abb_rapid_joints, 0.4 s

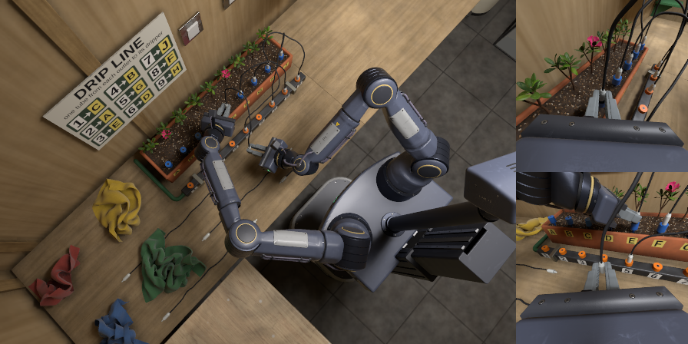R joints -23 60 31 102 -129 58 117, 523 163 116, 83 27 -50, 31 -95 0, 11. L joints 33 64 54 66 -13 39 -70, 697 119 126, 44 -75 -49, -87 -50 -1, 11. Torso joints 505. Base. Camera 275 393 1307, 14 -15 -98, -72 -69 0
T_ROB_R: MoveAbsJ [-23.3,60.4,30.6,101.8,-129.0,58.2,117.1], vmax, fine, tool0;
T_ROB_R: g_MoveTo 10.6;
T_ROB_L: MoveAbsJ [32.8,64.3,53.9,66.4,-13.4,38.6,-69.7], vmax, fine, tool0;
T_ROB_L: g_MoveTo 10.6;
Set_torso [505.0];
Set_base [0.0,0.0,0.0];

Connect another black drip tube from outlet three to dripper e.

T_ROB_R: MoveAbsJ [-23.3,60.4,30.6,101.8,-128.9,58.1,117.1], vmax, fine, tool0;
T_ROB_R: g_MoveTo 0.0;
T_ROB_L: MoveAbsJ [32.4,64.1,53.3,66.2,-13.6,39.0,-69.2], vmax, fine, tool0;
T_ROB_L: g_MoveTo 0.0;
